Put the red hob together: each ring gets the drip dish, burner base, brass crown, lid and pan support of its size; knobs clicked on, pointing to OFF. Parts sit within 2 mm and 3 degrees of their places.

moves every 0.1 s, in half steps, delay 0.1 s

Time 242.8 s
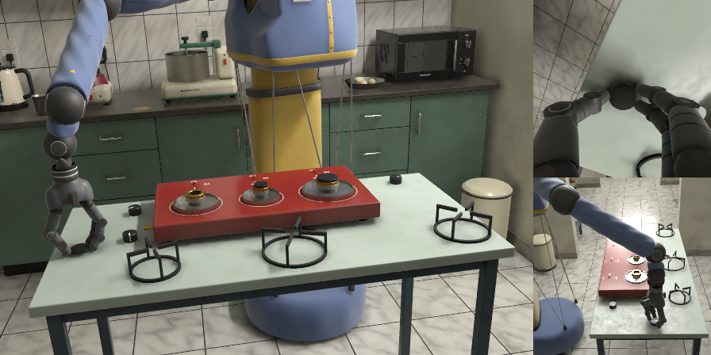C520 R375650559500600500581500559042t500467677i515532678m485533678e385506655

Rt500508497i500496498m500494498
R501496503t500509497m500493498
R501492503t500510498i500493499m500491498
R500486504
R501474503t500509498
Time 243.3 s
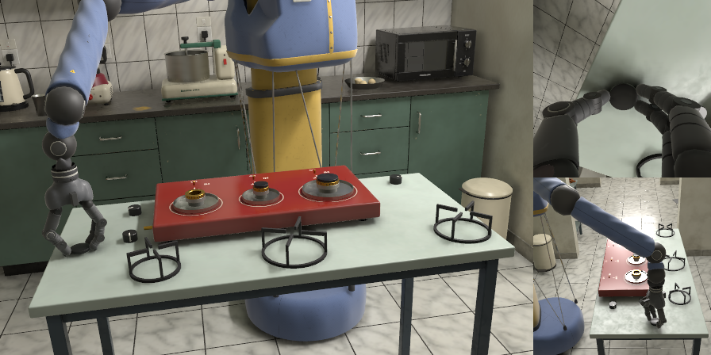C520 R375650559500600500581500559041t500468676i515532678m485533678e385506655

R503462504m500491498
R503452504
R503444504
R501436503
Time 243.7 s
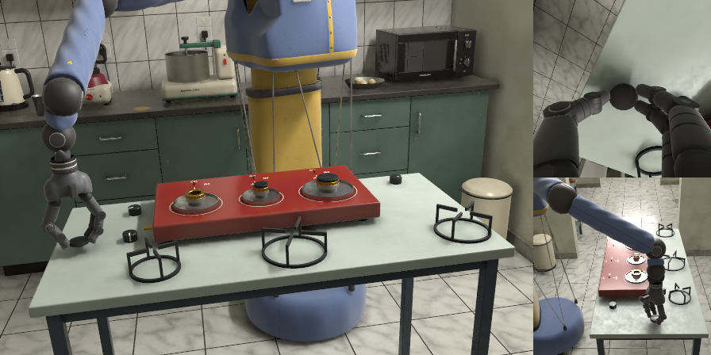C520 R375644559500600499581501559041t500468676i515532678m485532678e382503657

R503430504
R502426505
R506428506
R519432511
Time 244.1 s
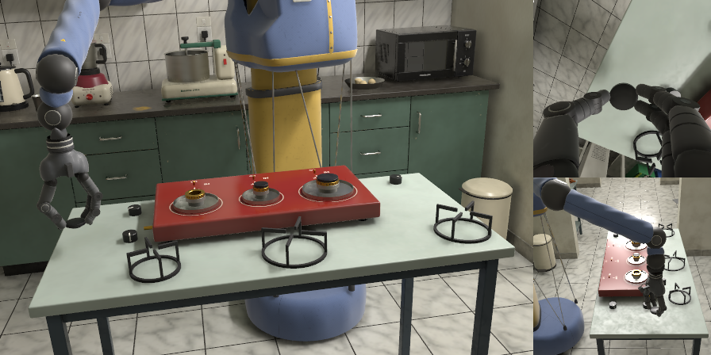C520 R375631560500600499581501559041t500468676i515532678m485532678e378498662

R533442519
R547460526
R556480531e495490504
R564490533
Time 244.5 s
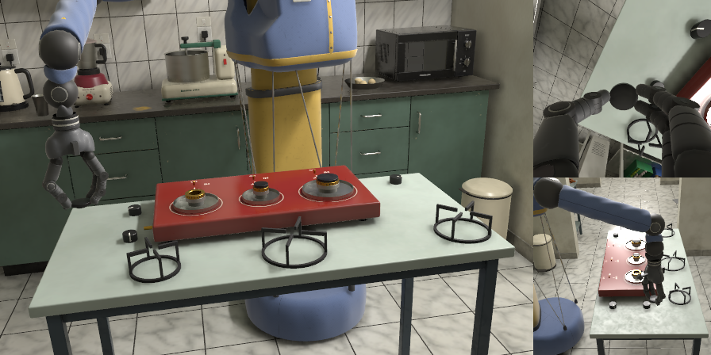C520 R381619562500600499581501559041t500468676i515532678m485532678e374495666

R566494533
R566498534
R563498535
R563496535501502498500
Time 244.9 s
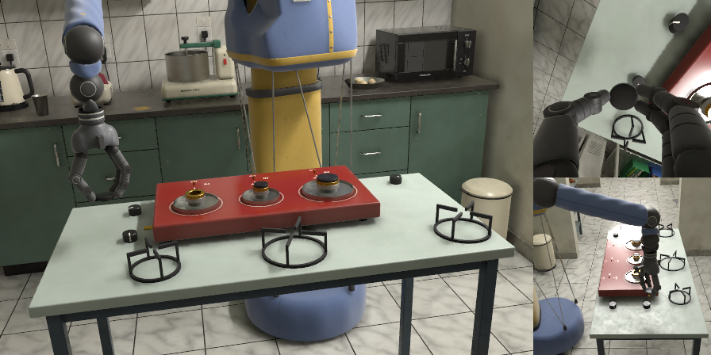C520 R395619569499600499581501559041t500468676i515532678m485532678e372494669

R563496535
R563498535
R564498533
R565496532
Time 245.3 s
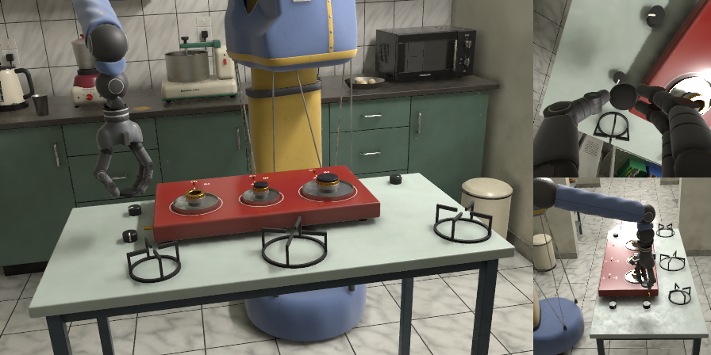C520 R406619574500600499582501558041t500468676i515532678m485532678e371494671

R566496534
R564496533
R566496534
R564494533
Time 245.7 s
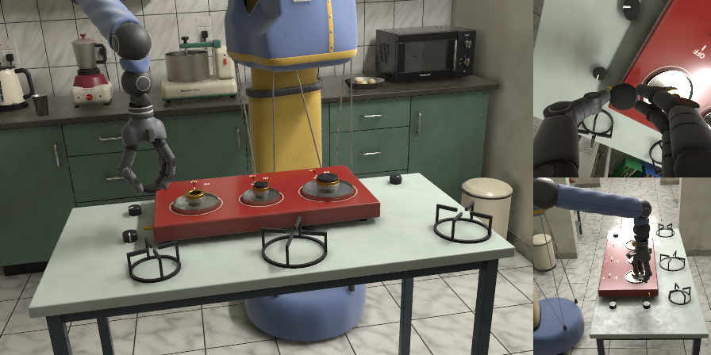C520 R422619581500600499582501558041t500468676i515532678m485532678e371495670

R562496532
R562496532
R564498533
R556504531
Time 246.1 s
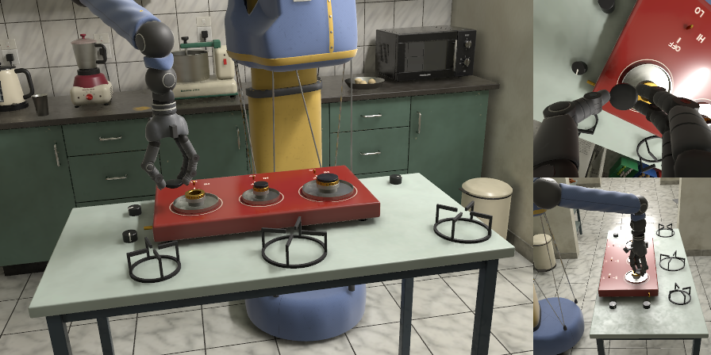C520 R433619587500600499582501558041t500468676i515532678m485532678e373495668

R544512527
R529518518
R516520512
R508516507
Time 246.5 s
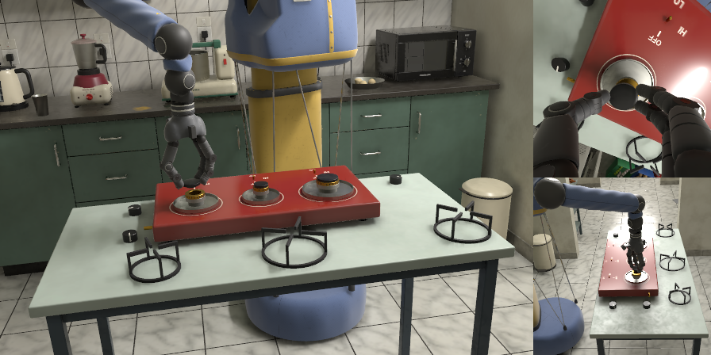C520 R445622592500600499582501558041t500468676i515532678m485532678e375496665

R503508504500500500500
hold
hold
R501496503e505482491
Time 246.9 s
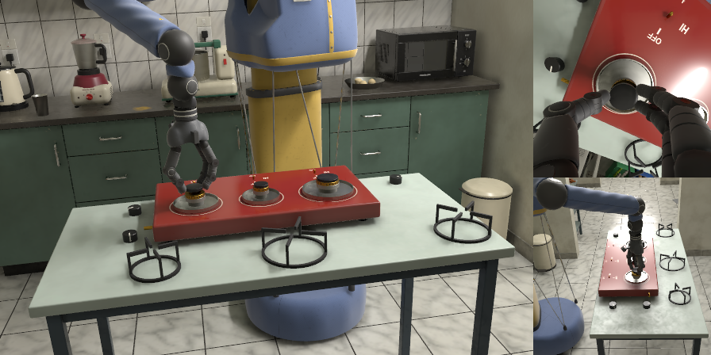C520 R445625593500600500582500558041t500468676i515532678m485532678e376497664

hold
hold
hold
hold
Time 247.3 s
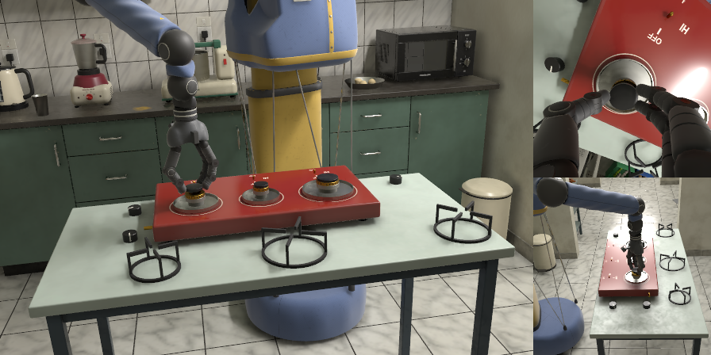C520 R445625593500600500582500558041t500468676i515532678m485532678e376495664

R503496504
R504496505
hold
R505498503
R503500502
hold
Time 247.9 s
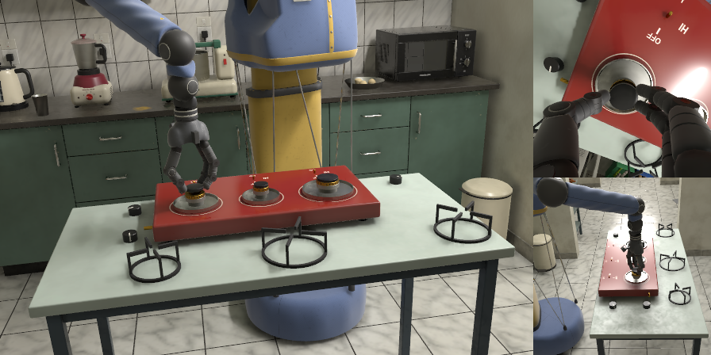C520 R446625593500600500582500558041t500468676i515532678m485532678e377495663

hold
hold
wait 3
R500498504
hold
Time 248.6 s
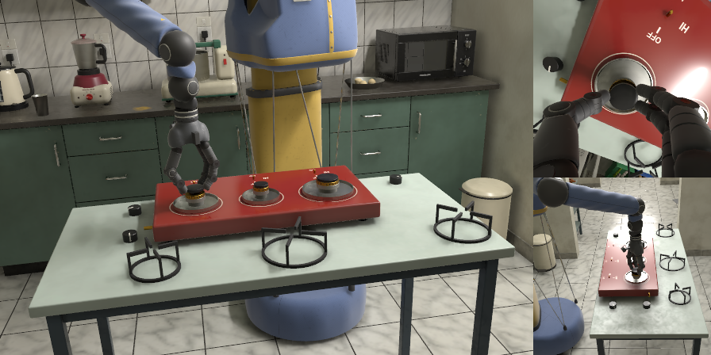C520 R446626593500600500582500558041t500468676i515532678m485532678e377495663

hold
hold
R501498503
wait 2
R503496504
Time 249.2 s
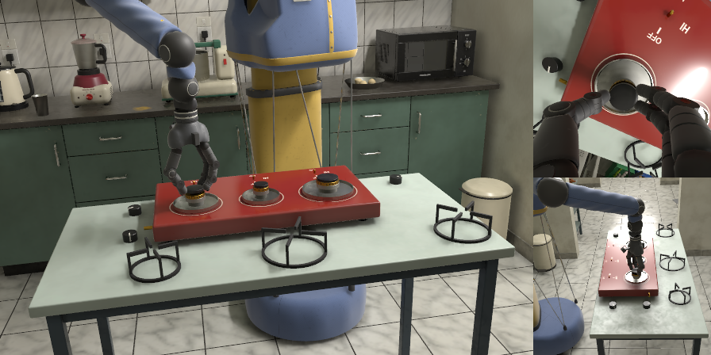C520 R446626593500600500582500558041t500468676i515532678m485532678e377495663

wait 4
R501498503
R501500503
R501502503
R501500503
